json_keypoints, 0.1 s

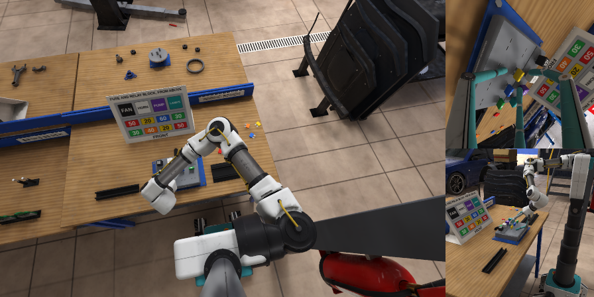R 407 198 88, 66 2 -75, 75 1 66, 53, tips 0 -39 201, 26 15 199, -26 15 200. Base. Camera 35 -12 1136, 40 -7 -91, -18 -98 0
{"arm": {"points": [327.8, 195.1, 177.2, 380.0, 197.3, 63.1, 434.9, 197.7, 111.9], "thumb": [0.0, -39.3, 200.9], "index": [25.9, 15.0, 199.5], "middle": [-26.2, 14.8, 199.7]}, "base": [0.0, 0.0, 0.000]}

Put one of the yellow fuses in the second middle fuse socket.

{"arm": {"points": [336.3, 183.4, 197.7, 392.3, 186.3, 87.3, 438.6, 184.7, 127.9], "thumb": [0.0, -29.3, 198.9], "index": [19.9, 12.0, 198.5], "middle": [-19.2, 11.8, 198.8]}, "base": [0.0, -0.2, 0.000]}
